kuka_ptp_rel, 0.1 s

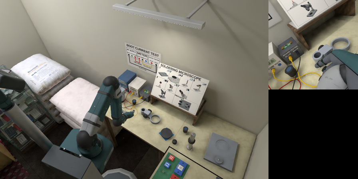R joints 4 59 133 -66 87, 528 5 950, 66 56 -50, 46 -83 -32, 72, tips 16 -12 123, 15 106 124, 6 44 74. Torso joints 809. Base. Camera -246 -500 2156, 61 33 -72, 38 -92 -9

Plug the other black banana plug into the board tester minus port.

PTP_REL {A1 -0.02, A2 1.65, A3 1.51, A4 -4.37, A5 -0.92}
GRIP(71.5)
